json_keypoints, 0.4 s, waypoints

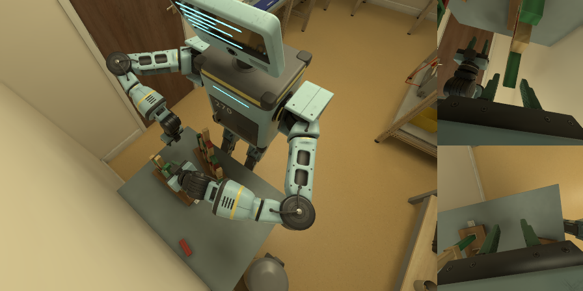R 294 -236 111, 0 -25 -97, -100 -2 0, 44. L 435 -55 264, 2 -86 -51, 100 2 0, 44. Base. Camera 534 324 1009, -36 -34 -87, -65 76 -3
{"right": {"points": [294.4, -205.8, 227.2, 326.3, -235.0, 110.8, 262.5, -236.1, 111.1]}, "left": {"points": [432.4, 48.2, 325.1, 466.6, -54.4, 264.1, 402.6, -55.8, 264.1]}, "base": [0.0, 0.0, 0.000]}

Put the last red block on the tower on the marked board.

{"right": {"points": [294.1, -205.6, 227.7, 326.2, -234.8, 111.3, 262.4, -235.9, 111.5]}, "left": {"points": [468.7, 91.0, 364.8, 511.5, 5.1, 279.5, 420.6, 8.1, 279.5]}, "base": [0.0, -0.1, 0.000]}
